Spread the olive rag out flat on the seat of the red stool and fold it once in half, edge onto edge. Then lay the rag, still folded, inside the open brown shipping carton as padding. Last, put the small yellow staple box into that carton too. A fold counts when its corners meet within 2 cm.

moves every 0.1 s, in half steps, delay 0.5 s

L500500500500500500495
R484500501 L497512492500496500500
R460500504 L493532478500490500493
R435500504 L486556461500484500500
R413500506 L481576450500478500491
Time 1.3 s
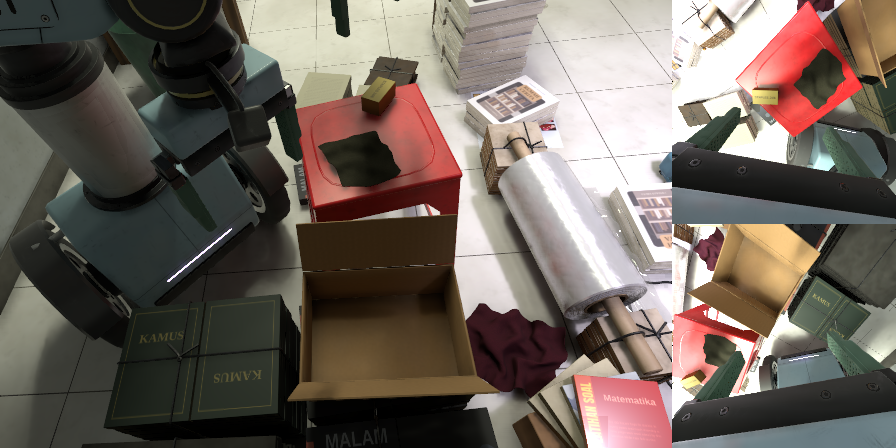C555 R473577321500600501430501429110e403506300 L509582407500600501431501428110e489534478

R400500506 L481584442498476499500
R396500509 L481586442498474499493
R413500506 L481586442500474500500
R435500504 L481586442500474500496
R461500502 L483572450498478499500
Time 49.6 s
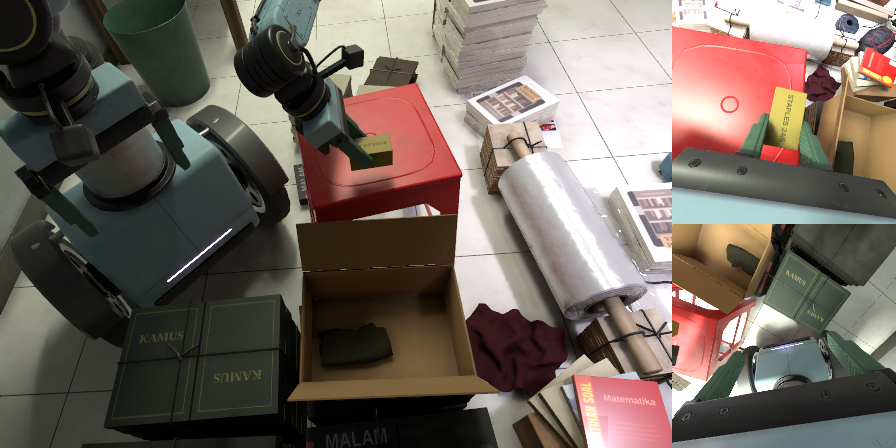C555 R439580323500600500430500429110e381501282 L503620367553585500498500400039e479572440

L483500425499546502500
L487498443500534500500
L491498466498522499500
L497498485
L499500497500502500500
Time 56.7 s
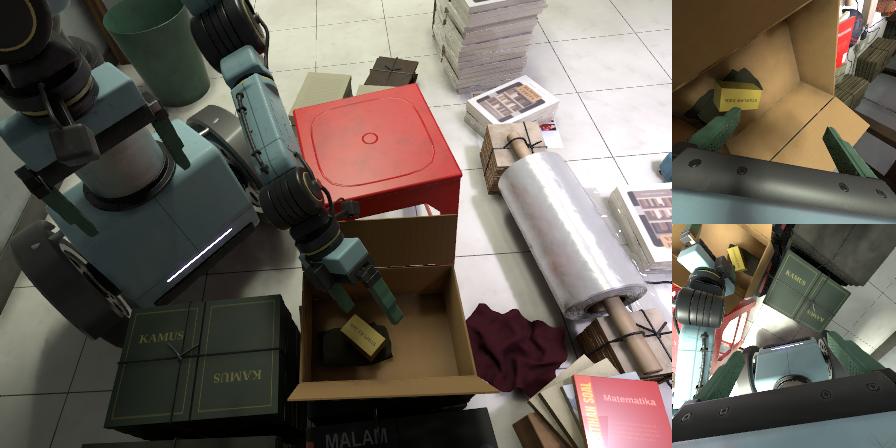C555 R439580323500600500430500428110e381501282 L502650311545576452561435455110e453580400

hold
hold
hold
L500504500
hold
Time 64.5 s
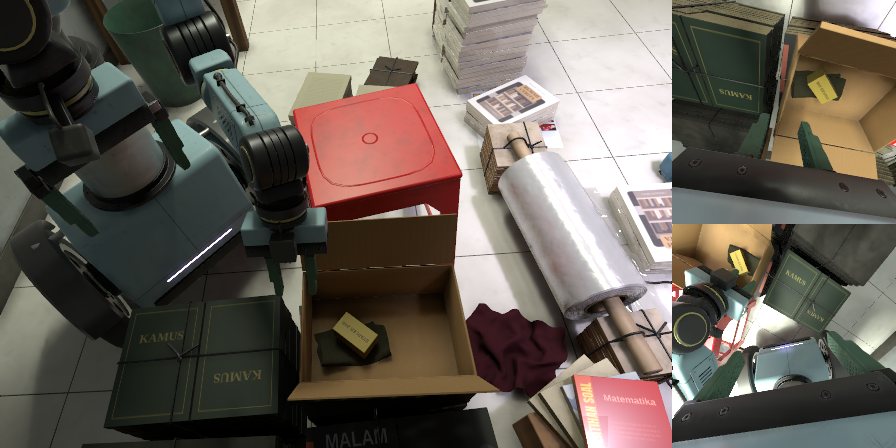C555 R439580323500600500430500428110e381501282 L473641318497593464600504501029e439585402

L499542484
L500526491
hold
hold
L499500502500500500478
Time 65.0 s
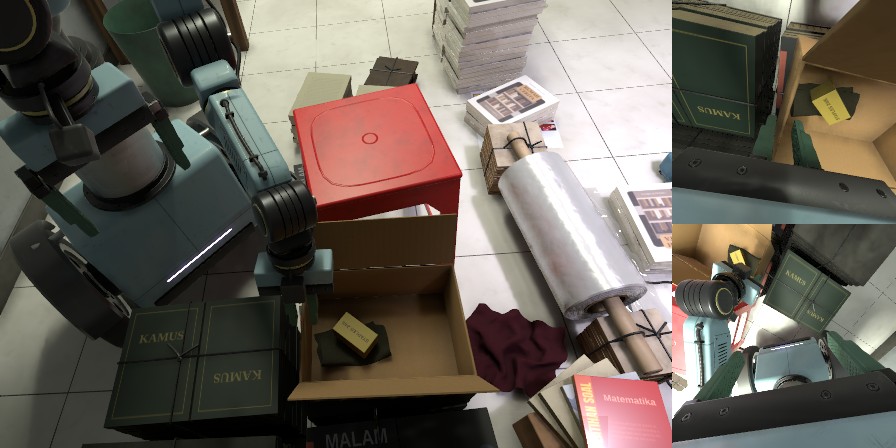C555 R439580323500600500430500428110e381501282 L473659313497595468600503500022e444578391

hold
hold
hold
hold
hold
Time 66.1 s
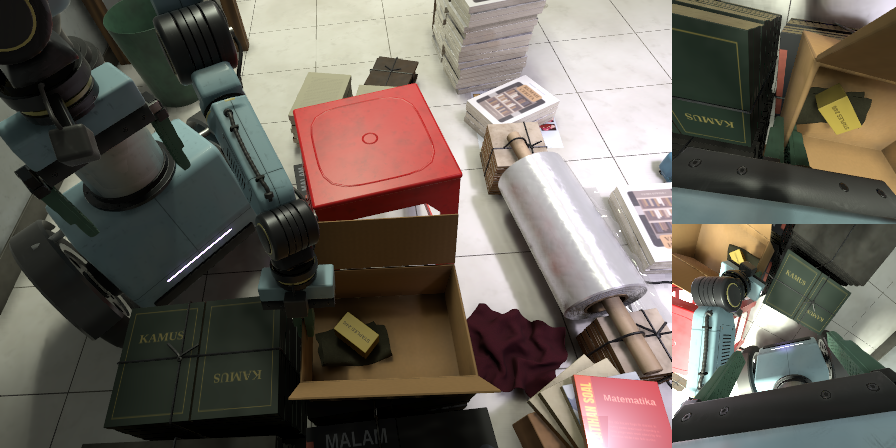C555 R439580323500600500430500428110e381501282 L473663312497595468600503501004e446575388

L500486500
hold
hold
hold
hold
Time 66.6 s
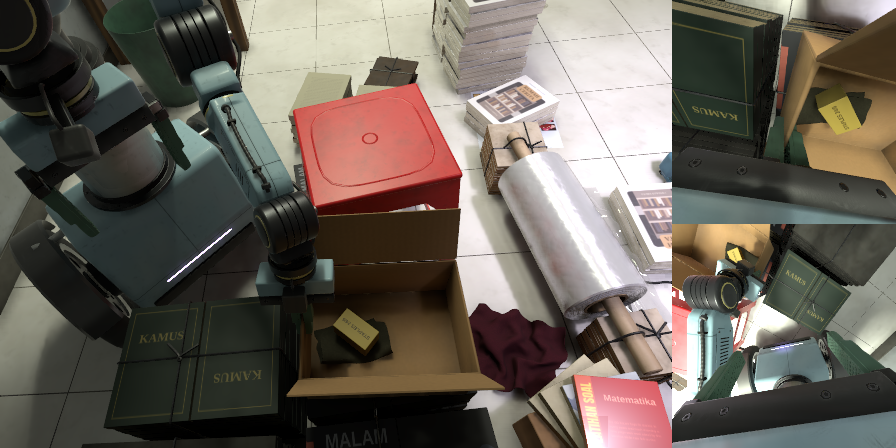C555 R439580323500600500430500428110e381501282 L473658312497595468600504501004e443578391

hold
L503500499
hold
L503498499500500496500
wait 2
L503478499
L504454497e501510514
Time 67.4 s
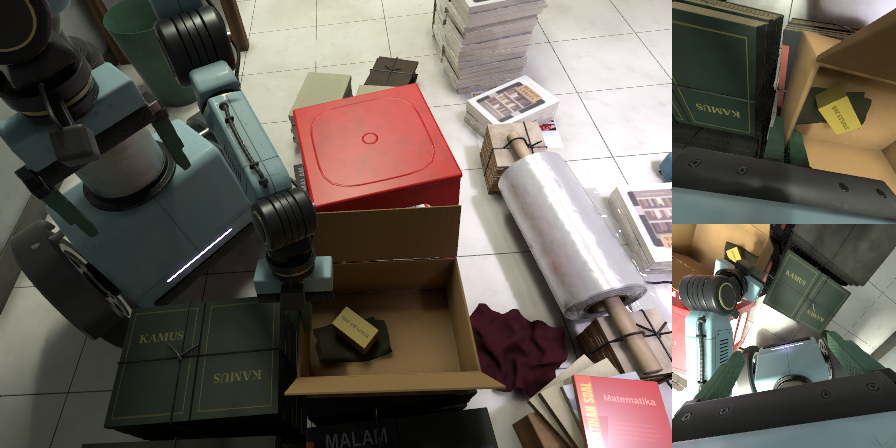C555 R439580323500600500430500428110e381501282 L473657312497595468600504500004e443578391

L508430497499502497500e503510515
L509418496501504498500e502506510
L510408494501504498500e502502501
L509408496499504497500
L511408497499504497500
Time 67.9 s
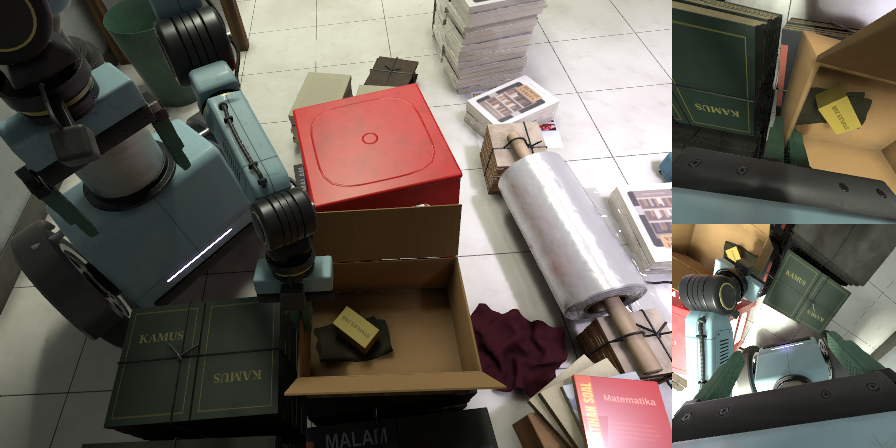C555 R439580323500600500430500428110e381501282 L473655311497595468600503500004e443579392

L512408499501506498500
L512410507
L515416524499506497500
L518438552499514497500e521512529
L518462577501522498500e526520550
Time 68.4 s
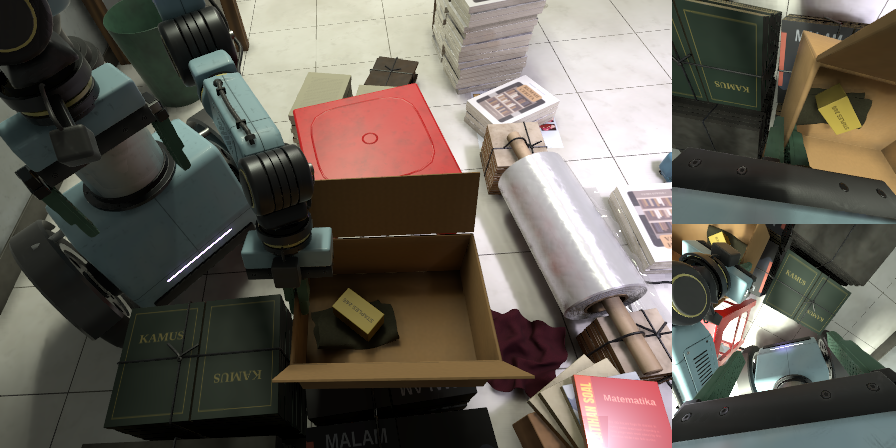C555 R439580323500600500430500428110e381501282 L476631310497595468600502498004e444580394

L518482591501522498500e520526560
L517494592502522496500e515526567
L517502597502522496500
L517502597501520498500
L518500595501520498500
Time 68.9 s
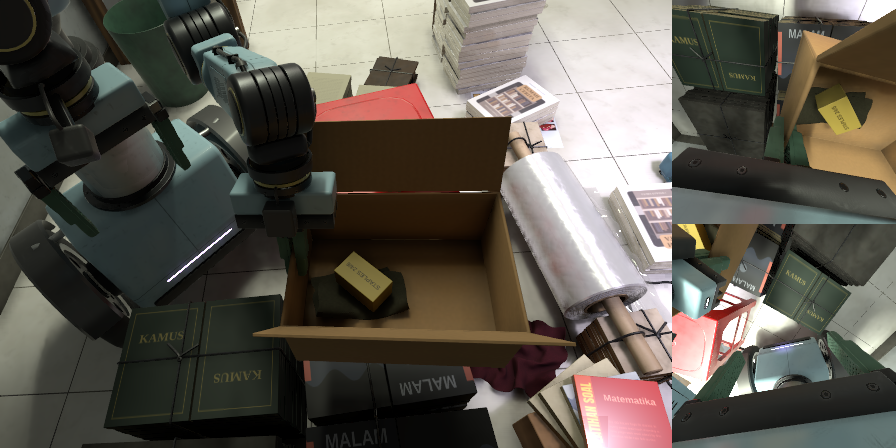C555 R439580323500600500430500429110e381501282 L480611318495595469599502489004e448581399

L518500595501520498500e524510583
L520500596500520496500e544498605
L519500598500520496500e556486617
L517500597501520498500e557472623
L515502596500520500500e555458624
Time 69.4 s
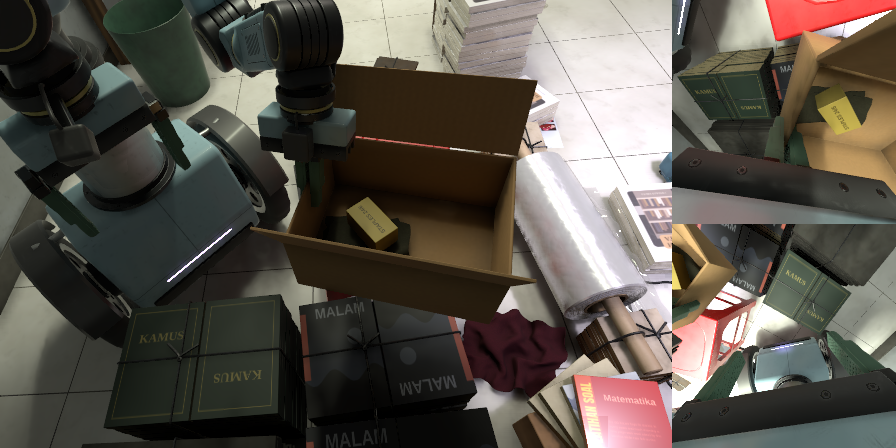C555 R439580323500600500430500428110e381501282 L484609344489595471595502469004e451587417

L518500595501520498500e541452616
L518500595499520497500e518460600
L518498595499518497500
L516500594499518497500
L517500588501520498500
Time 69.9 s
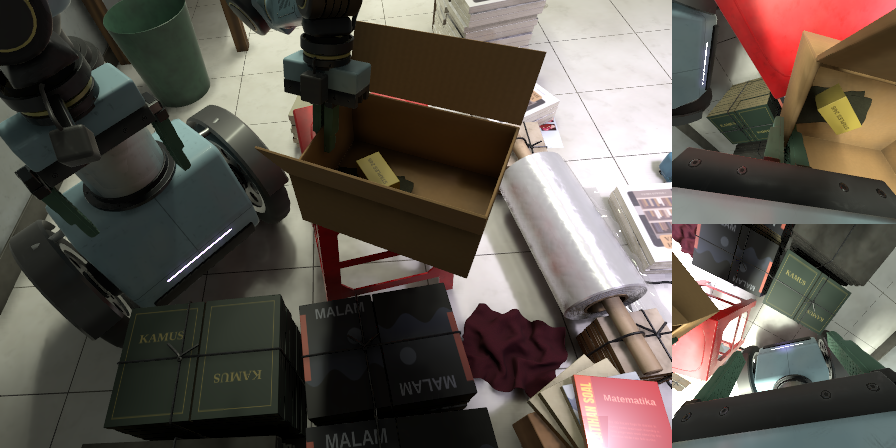C555 R439580323500600500430500429110e381501282 L489609370485595474587501451004e465582448

L515504578501518498500
L511516556499510497500
L507526533499506497500
L504532514
L503532504
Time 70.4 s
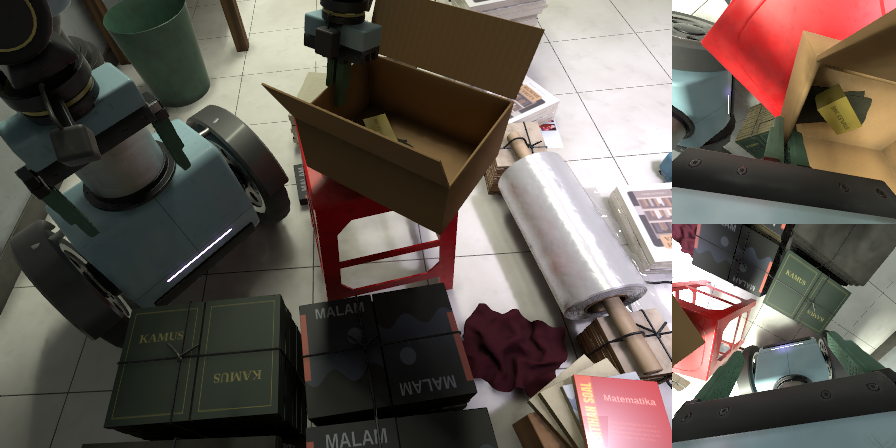C555 R439580323500600500430500428110e381501282 L493609396481595477576500436004e466572472

L500520500
hold
hold
hold
L501498498
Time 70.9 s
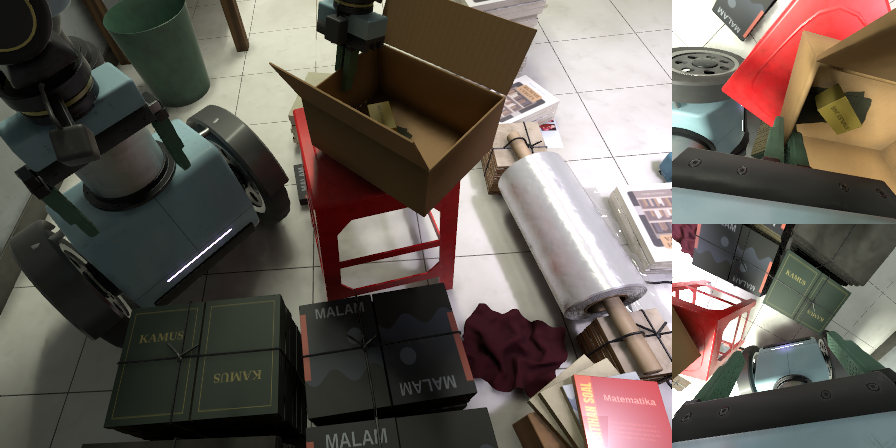C555 R439580323500600500430500429110e381501282 L495616406479596480571501429004e464570478

L501500498
L501504498
L500504500
L500504500
hold
L500498500
hold
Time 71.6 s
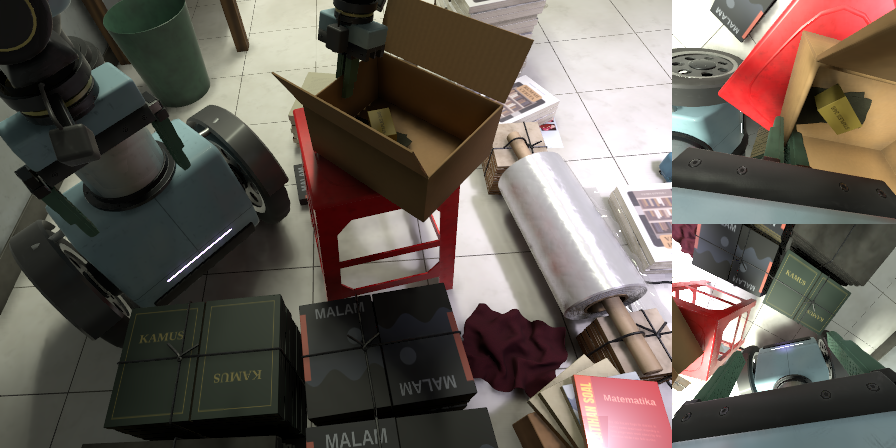C555 R439580323500600500430500428110e381501282 L496618406479596480571501430004e463570478

hold
hold
hold
hold
hold
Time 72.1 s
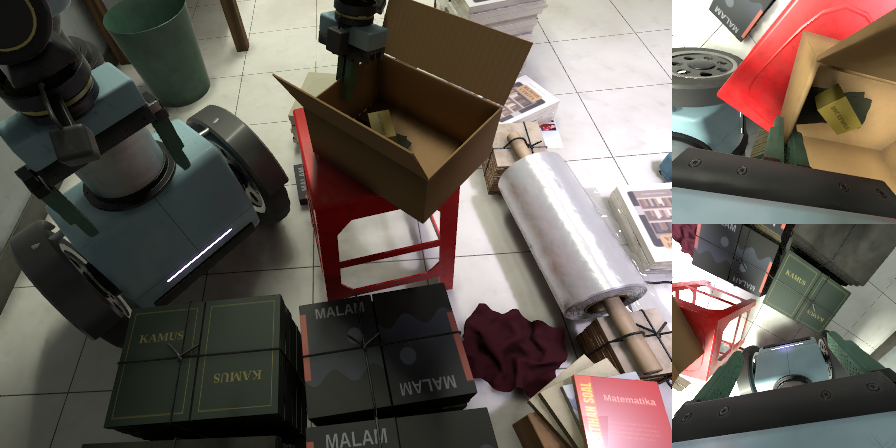C555 R439580323500600500430500428110e381501282 L495618406479596480571500430004e463571478

L501502498500500500516
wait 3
L501496503500500500504
L504478505
L509456509500500500507
L517438511500498500500
L521434507503494499509e529470509
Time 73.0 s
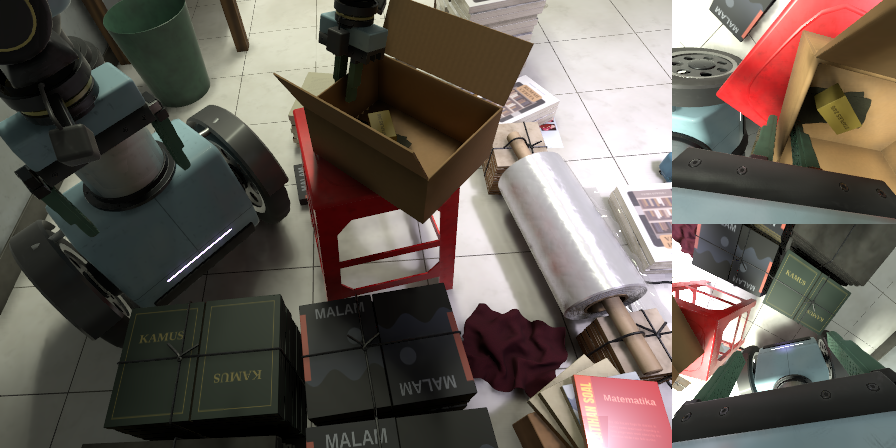C555 R439580323500600500430500428110e381501282 L496619406479596480571500430020e463571477

L525456491509476496500e533480493
L532482474517456493509e535492473
L533496463521448491500e542490463
L534500461522446489509e541490456
L532506465521446491500e531506446
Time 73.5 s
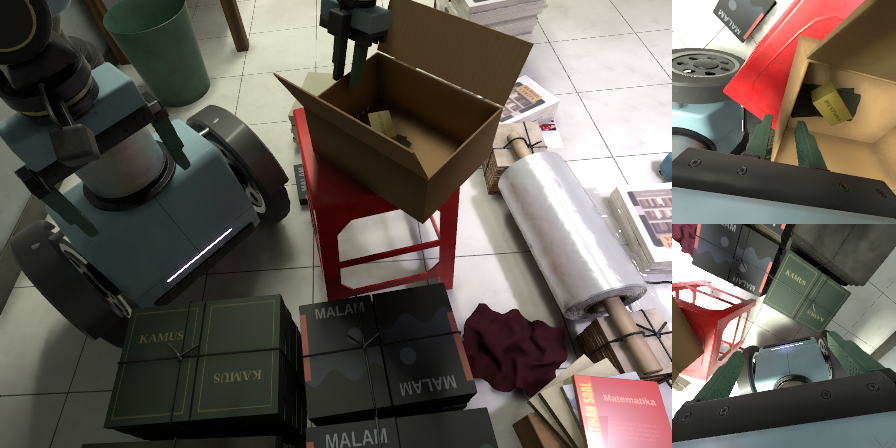C555 R439580323500600500430500428110e381501282 L498608408480596479572500431038e467566479

L530512468521446491505
L525534470514448494500
L521552473509452496500
L516558482504462497500
L509548491501474498500
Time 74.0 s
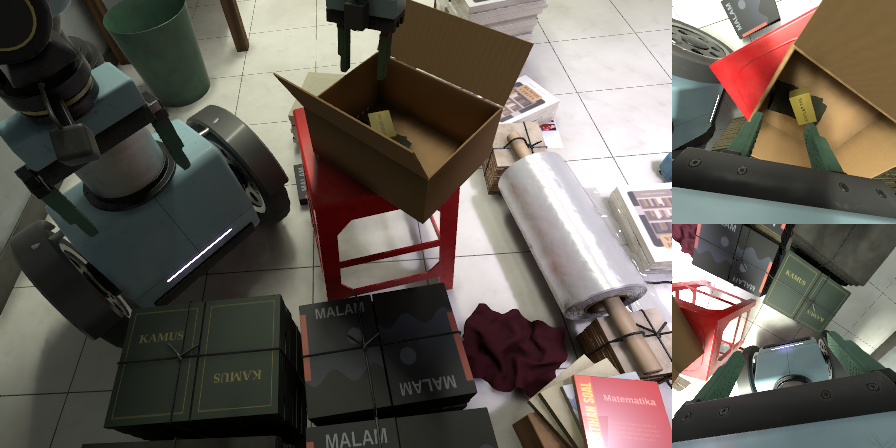C555 R439580323500600500430500428110e381501282 L507604400494599491594502467058e477565469

L503528499
L501510498498496499500
hold
hold
hold
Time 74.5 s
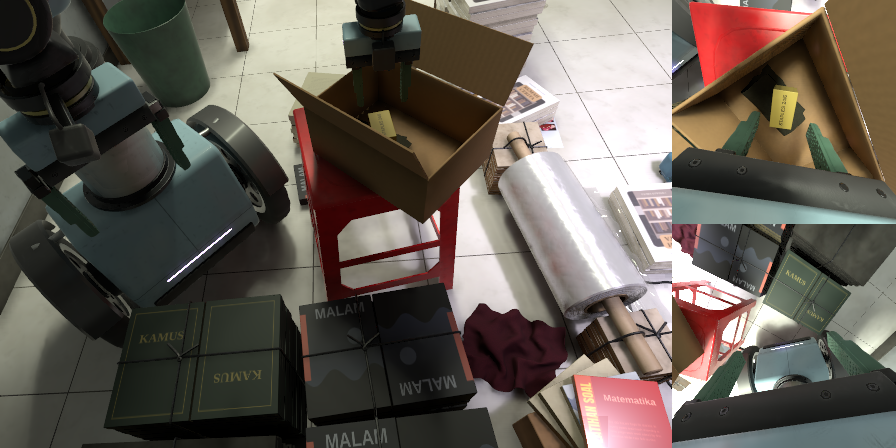C555 R439580323500600500430500428110e381501282 L513616394500600500600500509063e476572457

hold
L499498502
hold
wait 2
L500516500
L499534502500500500497
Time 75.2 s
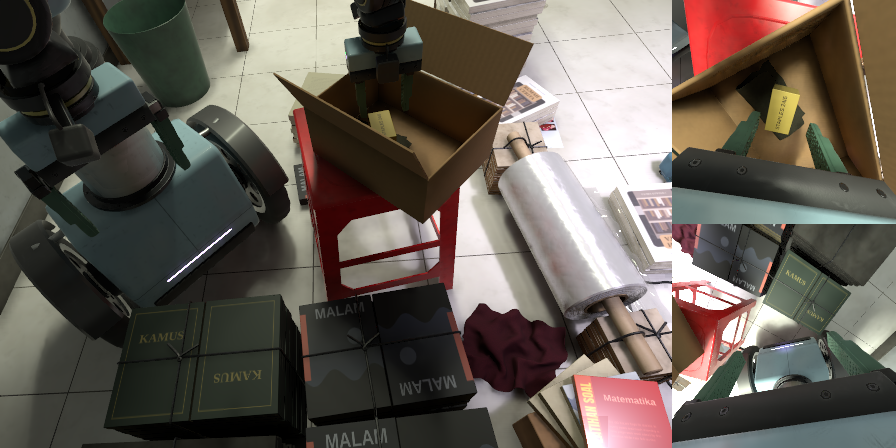C555 R439580323500600500430500429110e381501282 L513618393500600500599500513063e475572457

L497544501
L497544501
L497540501
L497532501
L500518500
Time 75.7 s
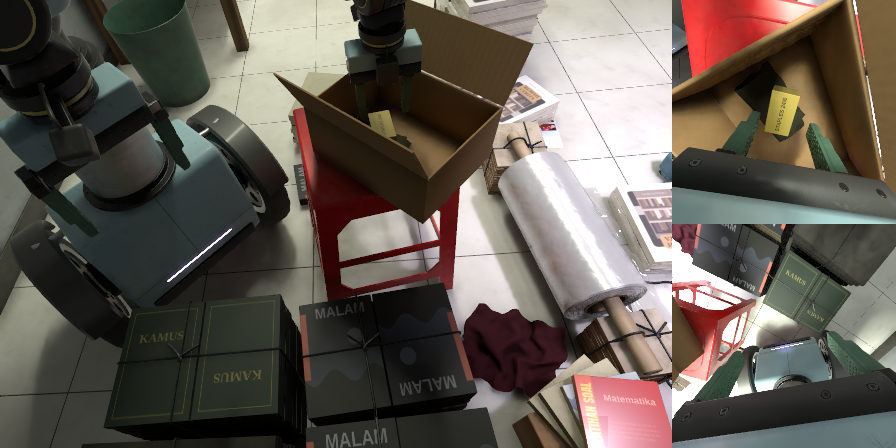C555 R439580323500600500430500428110e381501282 L513621394500600500599500512060e474573457

L500506500
hold
L500500500500500500460
L500500500500500500460
L500500500500500500460
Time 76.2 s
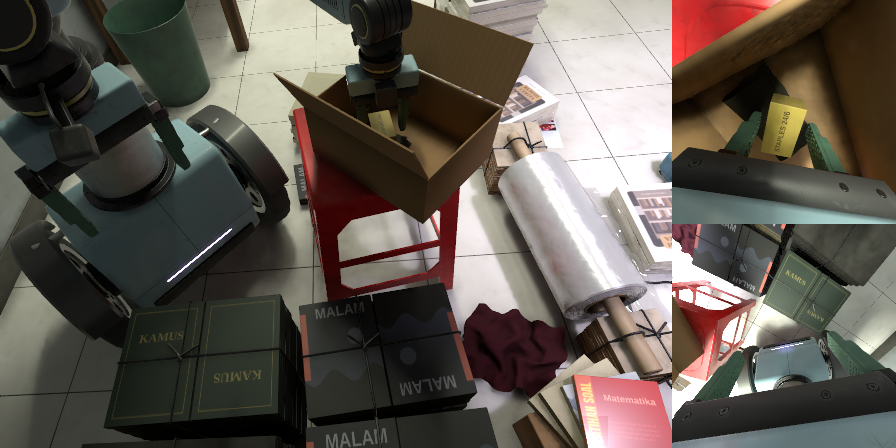C555 R439580323500600500430500428110e381501282 L512630394500600500599500512060e472575457

L500500500500500500490
L500500500500500500490
L500500500500500500490
hold
hold
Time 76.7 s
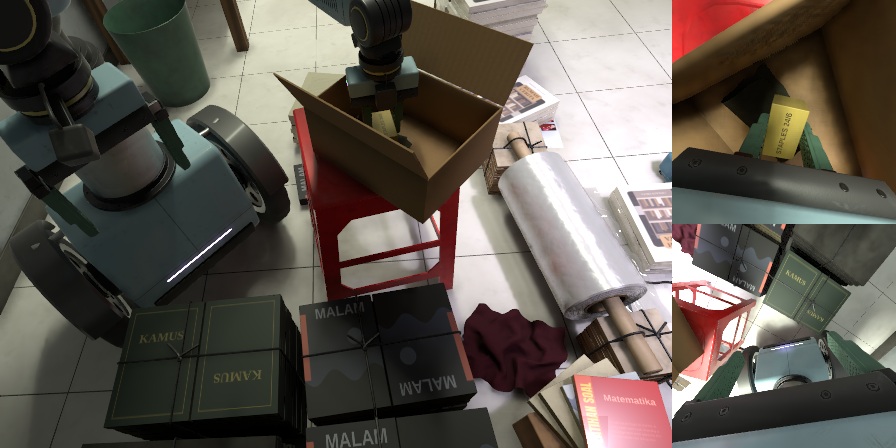C555 R439580323500600500430500428110e381501282 L512631394500600500599500512040e472575457

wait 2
L500482500
L500460500
L501436503500512500500e521478511
L498420504500524500500e529470513
L498404504500530500500e533466511
L496398503502534501500e535464507
L499412502502530501500e532466503
L499438502500522500500e527468505
L499468502e515480506
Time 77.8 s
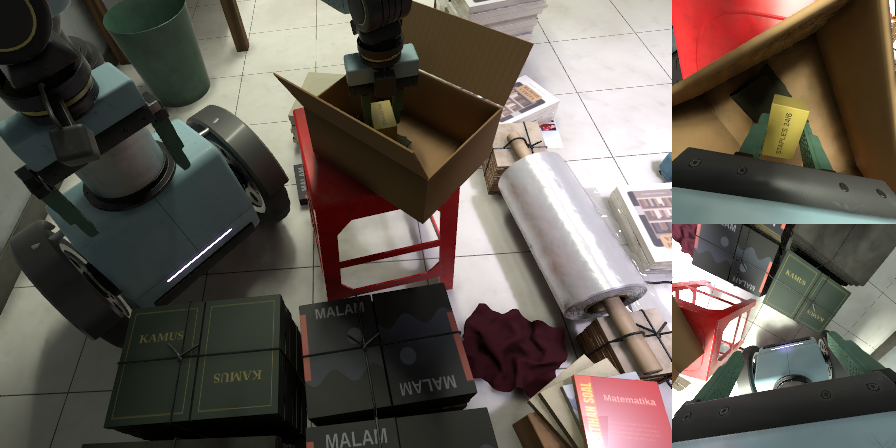C555 R439580323500600500430500428110e381501282 L512623394500600500600500509039e474573458

hold
hold
hold
L480498512500504500500e501486523
L457498525500506500500e498474546
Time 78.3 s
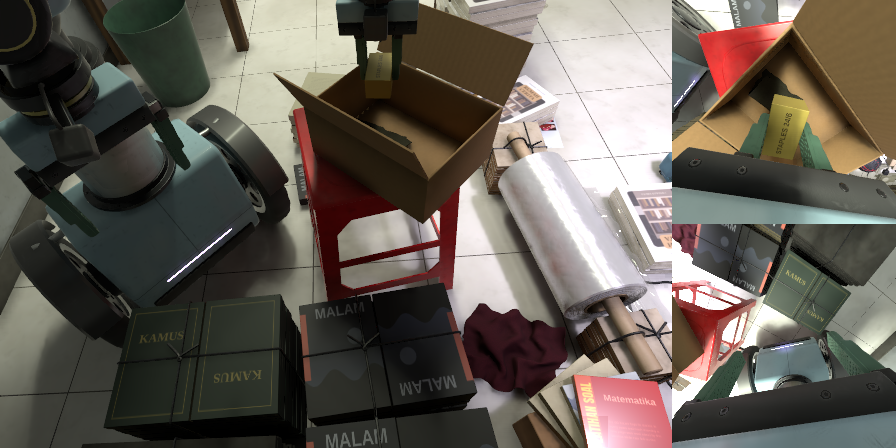C555 R439580323500600500430500428110e381501282 L511600395500600500598500483039e482564461

L437500539500508500500e487474563
L423502548499510502500
L416502553501510503500
L416504553502510501500
L419516550500512500500
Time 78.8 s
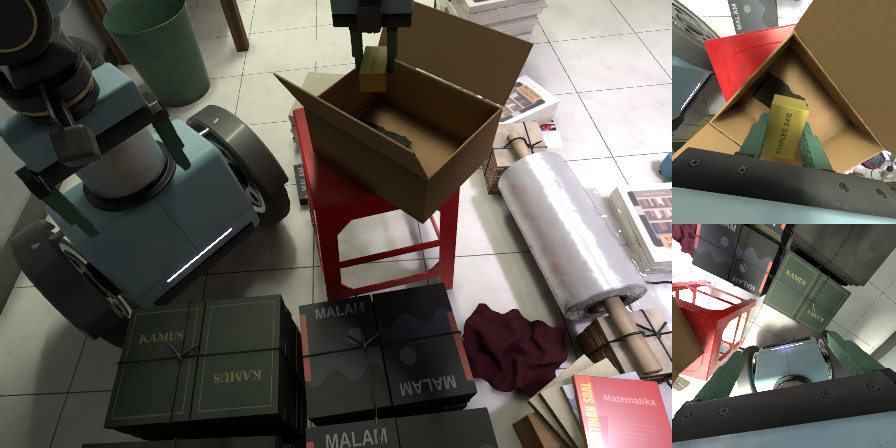C555 R439580323500600500430500428110e381501282 L507598397501600500598499479039e482561466

L427534545499512502500e458486555
L450560530e454512532
L476584515e459528513
L493592505e469532499
L497588501e474532493
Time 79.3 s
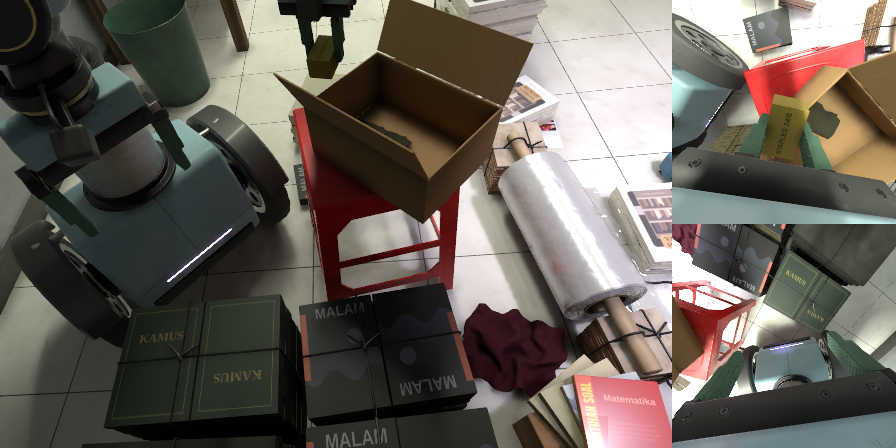C555 R439580323500600500430500428110e381501282 L487600410501600500596499471039e476555481

L498568499
L500548500
L500534500
L500528500
L501516498
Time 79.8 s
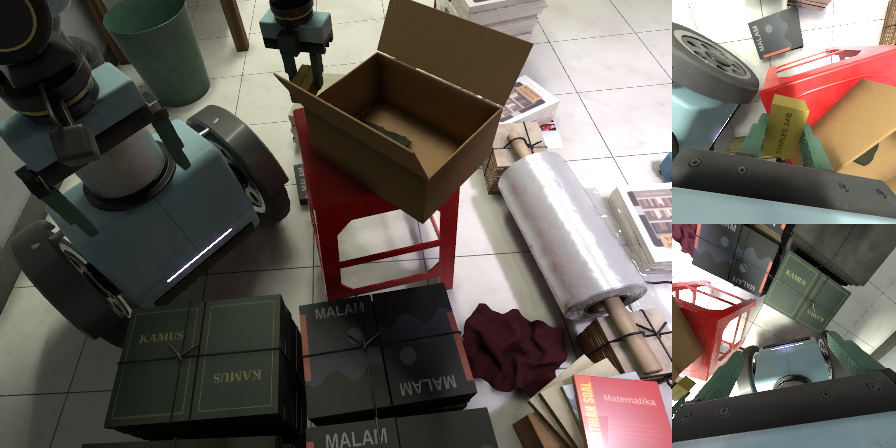C555 R439580323500600500430500428110e381501282 L478622415500600500594500467039e464560489

hold
hold
hold
L499500502500500500515
hold
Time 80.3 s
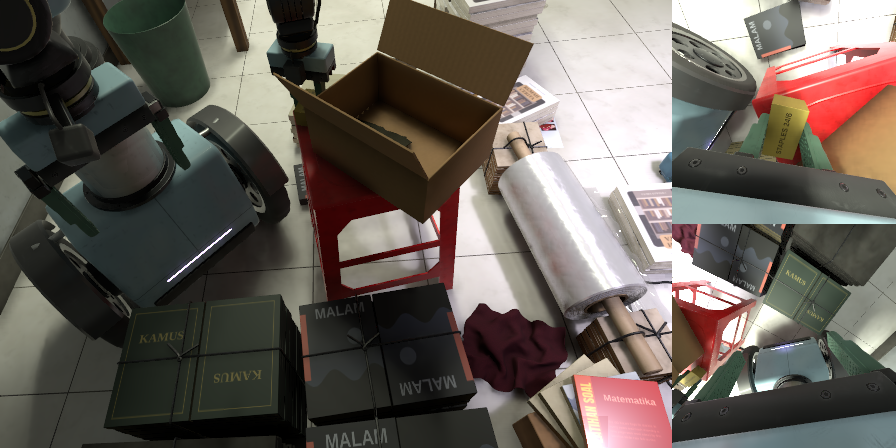C555 R439580323500600500430500428110e381501282 L478631416500600500594500467039e462563487

L500500500
hold
L500486500
L500462500
L500434500500500500497
L499412502
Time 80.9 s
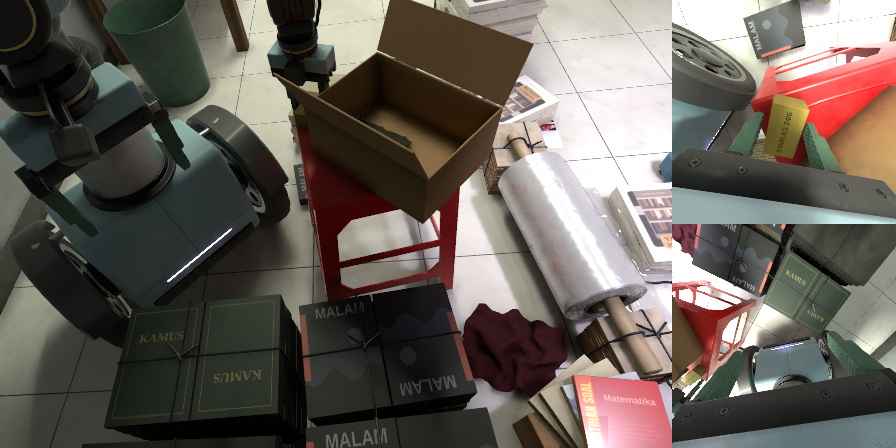C555 R439580323500600500430500428110e381501282 L478631416500600499594500467054e461564487

L508404497e537462503
L524408488
L549432476502502501500
L574466462502504501500
L591488455500504500500
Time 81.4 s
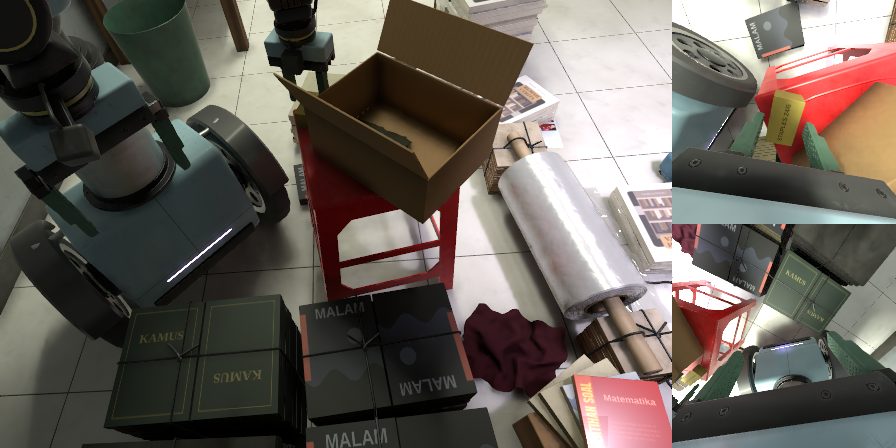C555 R439580323500600500430500428110e381501282 L478621415500600499594500467051e465559489

L595496453500504500500
L593502452500504500500
L591510451499504497500
L575532460499504497500
L546568477
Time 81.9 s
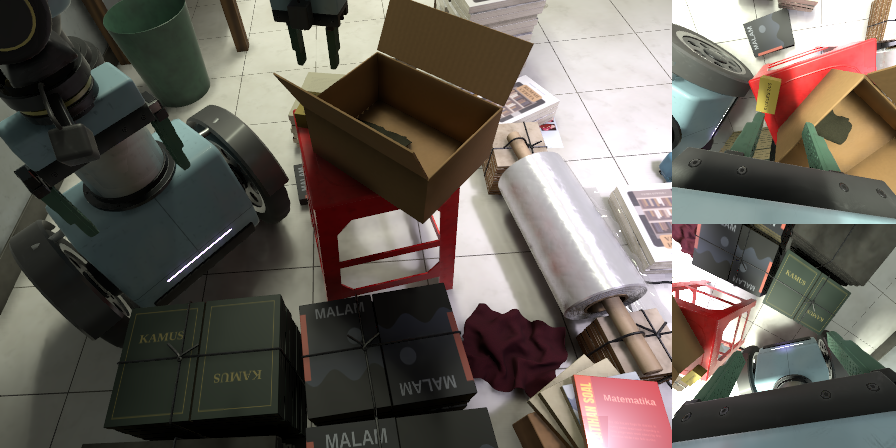C555 R439580323500600500430500428110e381501282 L491603409500600500594500465051e476557480

L522582489
L506572497
L500546500
L499520502
hold
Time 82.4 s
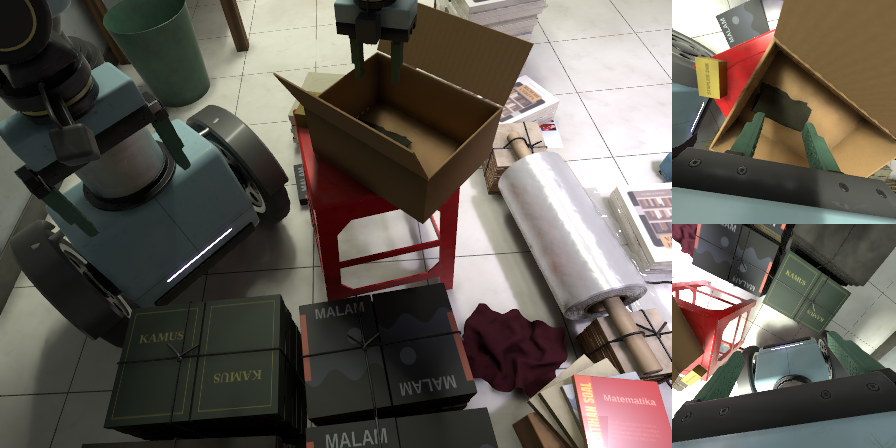C555 R439580323500600500430500428110e381501282 L513608397499600500593500462051e482563464

hold
hold
L504510502507500499500
L504520505515500497500
L508526506522502493500
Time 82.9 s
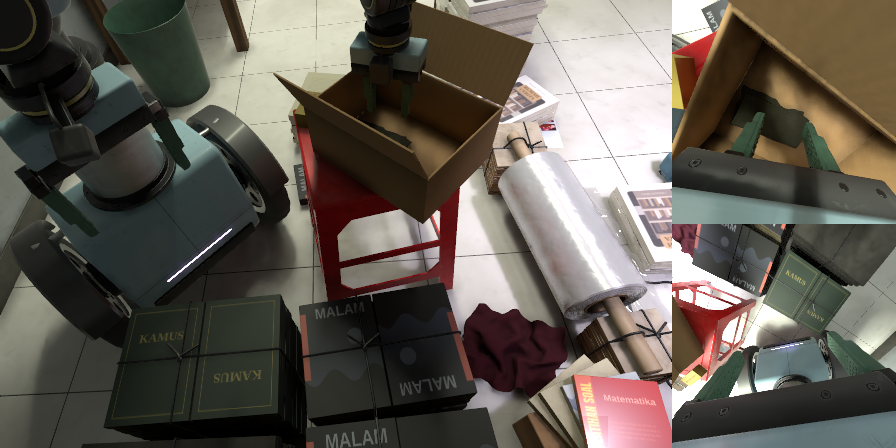C555 R439580323500600500430500428110e381501282 L515621397500600500592500462051e480566462

L509528509524502492500
L508528506519500494500
L504526502512500495500
L502524501
L500524500
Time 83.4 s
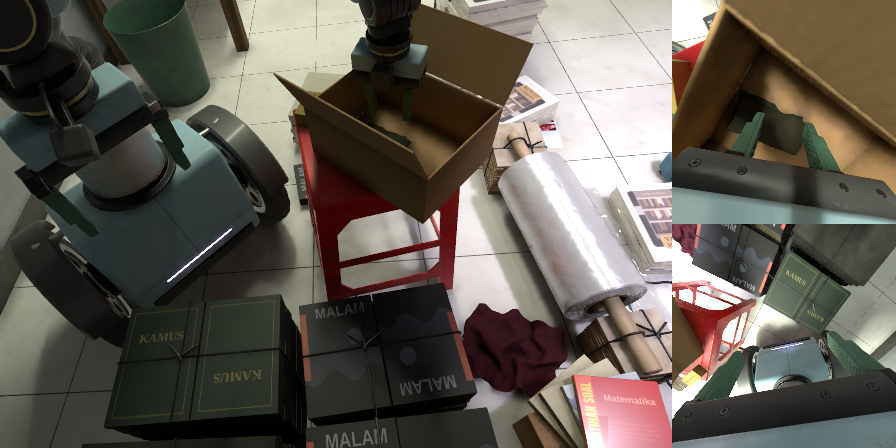C555 R439580323500600500430500429110e381501282 L516625398503600510592501461051e480567458

L500516500
hold
hold
L499502502
L499506502
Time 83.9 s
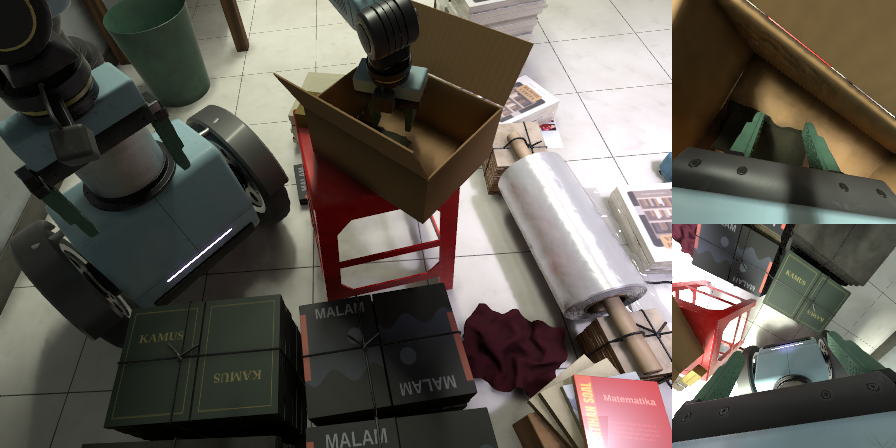C555 R439580323500600500430500428110e381501282 L517632398506598519592502461051e480569453

L497508501
L497510501
L500510500
L499510502502500501497
hold
L500508500
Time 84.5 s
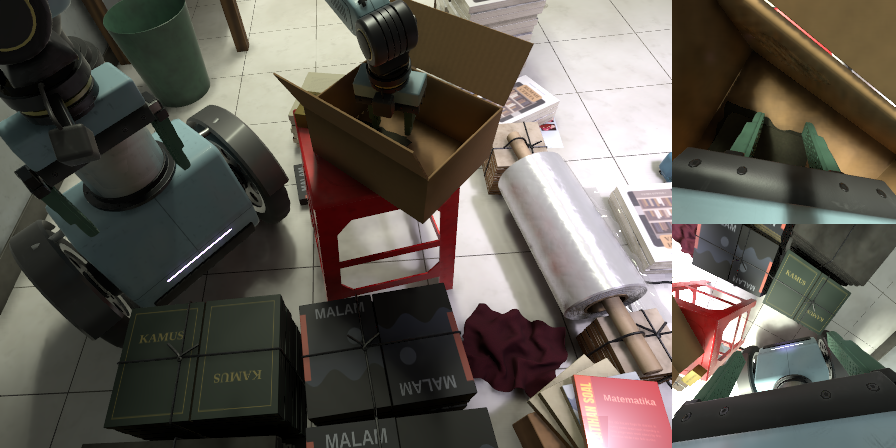C555 R439580323500600500430500428110e381501282 L517633399506598519592502461051e479570453

L500506500
hold
hold
L499506502498502499500
L498506499497502496500
L498506499498502495500
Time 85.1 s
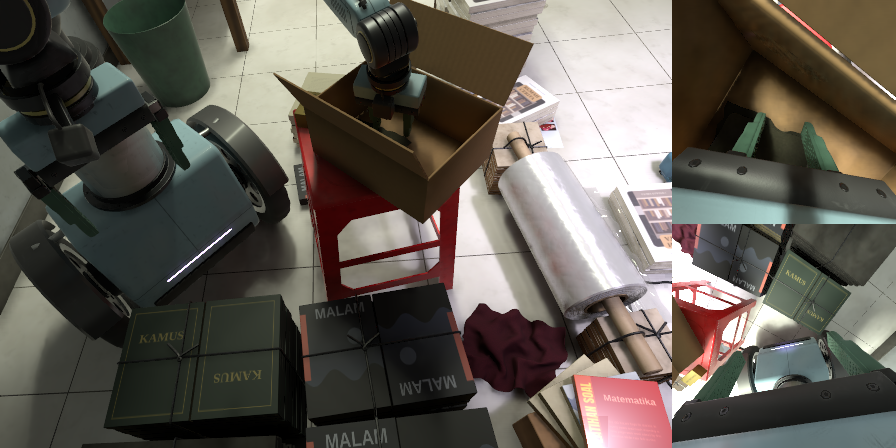C555 R439580323500600500430500428110e381501282 L517634399506598520592503461049e479570453

L500506500499504497500
L500506500501504503500
L500508500502502505500
L500506500502502505500
hold
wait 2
